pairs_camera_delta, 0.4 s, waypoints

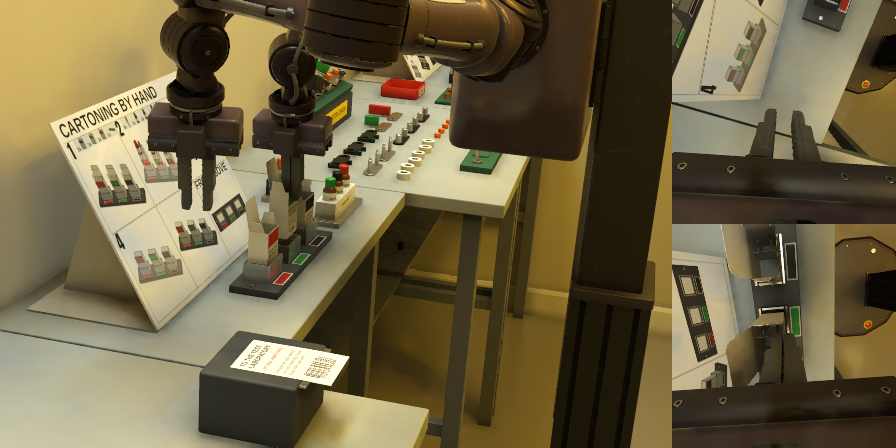R -65 -50 1672, -1 89 46, 96 14 -24, 0. L -176 -32 1397, -5 88 48, 100 7 -3, 15. Base. Camera 612, 6 -95 -32

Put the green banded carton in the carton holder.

R: position x=-3 y=+28 z=+10 rotation rx=+0.5 ry=+0.0 rz=+0.0 | L: position x=+0 y=+0 z=+0 rotation rx=-0.1 ry=+0.0 rz=-0.1 | base forward=+0 left=+0 turn_left=+0.0
